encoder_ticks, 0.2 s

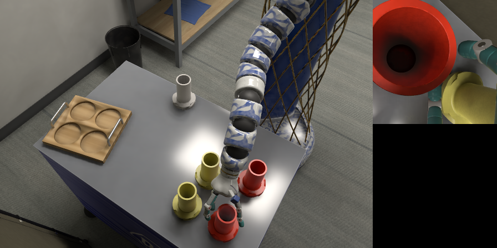R joints 1 7 22 16 33 -17 103, 771 -610 103, 56 -32 -76, -50 -87 0, 93, tips 0 -89 145, 33 18 146, -33 19 147. Torso joints 830. Camera 1090 -746 1115, -57 7 -82, 13 99 -1
2061,2123,2302,2228,2420,1857,3224,93,0,-89,145,33,18,146,-33,19,147,830

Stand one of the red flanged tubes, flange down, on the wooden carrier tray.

2061,2123,2302,2227,2420,1857,3224,77,0,-82,146,24,14,148,-25,14,148,830
